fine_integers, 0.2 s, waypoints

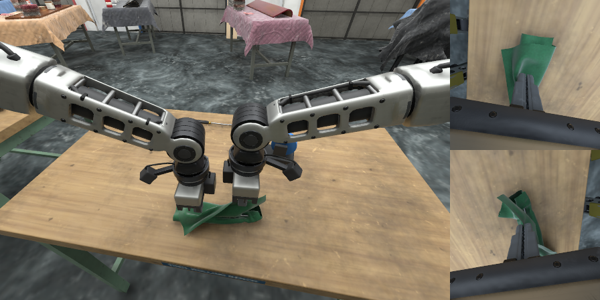R 374 -26 929, 0 0 -100, -100 5 0, 2. L 367 80 903, 0 0 -100, 100 -5 0, 1. Base. Camera 123 4 1318, 73 3 -68, 5 -100 0
37372,-2580,92940,-21673,22699,12,164,36707,8041,90282,-22719,-21686,-16,87,0,0,0

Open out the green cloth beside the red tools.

37373,-2578,92941,-21674,22721,14,0,35819,8468,90331,-22288,-22128,-16,879,-9,6,0
